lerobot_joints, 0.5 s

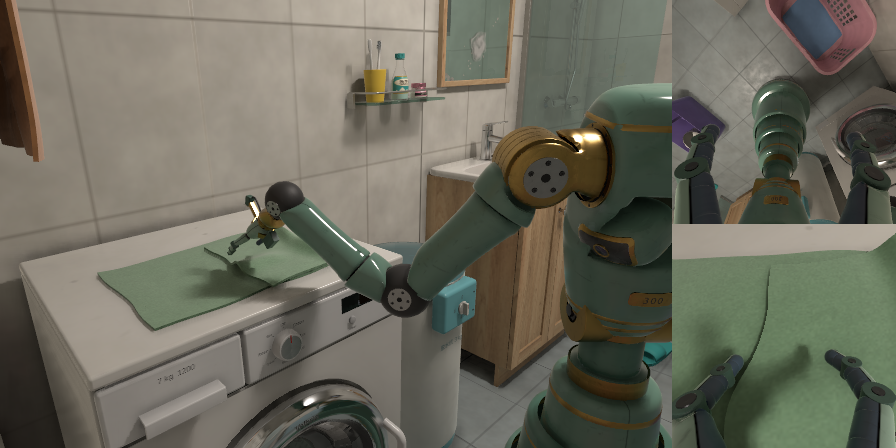R joints -1 34 109 94 -21 -83 106, -134 -643 891, -48 -58 -66, -77 64 0, 56, tips 0 -34 96, 0 33 97. L joints 100 18 -69 102 -82 111 -4, 358 -4 1022, 0 0 -100, 0 -100 0, 83, tips 0 50 96, 0 -49 97. Torso joints 311. Camera 711 -394 1204, -95 -8 -30, -7 100 -3
{"right_j1.pos": -0.6, "right_j2.pos": 34.4, "right_j3.pos": 109.1, "right_j4.pos": 94.4, "right_j5.pos": -20.7, "right_j6.pos": -82.6, "right_j7.pos": 106.2, "right_grip.pos": 67, "right_thumb_x.pos": 0.0, "right_thumb_y.pos": -33.6, "right_thumb_z.pos": 96.2, "right_index_x.pos": 0.0, "right_index_y.pos": 33.1, "right_index_z.pos": 96.8, "left_j1.pos": 100.0, "left_j2.pos": 18.0, "left_j3.pos": -68.9, "left_j4.pos": 101.7, "left_j5.pos": -81.6, "left_j6.pos": 111.0, "left_j7.pos": -4.1, "left_grip.pos": 100, "left_thumb_x.pos": 0.0, "left_thumb_y.pos": 49.7, "left_thumb_z.pos": 96.4, "left_index_x.pos": 0.0, "left_index_y.pos": -49.3, "left_index_z.pos": 96.7, "t1.pos": 310.8}

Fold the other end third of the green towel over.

{"right_j1.pos": -0.2, "right_j2.pos": 41.2, "right_j3.pos": 101.7, "right_j4.pos": 83.8, "right_j5.pos": -21.8, "right_j6.pos": -76.6, "right_j7.pos": 111.3, "right_grip.pos": 67, "right_thumb_x.pos": 0.0, "right_thumb_y.pos": -34.2, "right_thumb_z.pos": 96.3, "right_index_x.pos": 0.0, "right_index_y.pos": 33.5, "right_index_z.pos": 96.8, "left_j1.pos": 100.0, "left_j2.pos": 18.0, "left_j3.pos": -68.9, "left_j4.pos": 101.7, "left_j5.pos": -81.6, "left_j6.pos": 111.0, "left_j7.pos": -4.1, "left_grip.pos": 100, "left_thumb_x.pos": 0.0, "left_thumb_y.pos": 49.7, "left_thumb_z.pos": 96.4, "left_index_x.pos": 0.0, "left_index_y.pos": -49.3, "left_index_z.pos": 96.7, "t1.pos": 311.1}
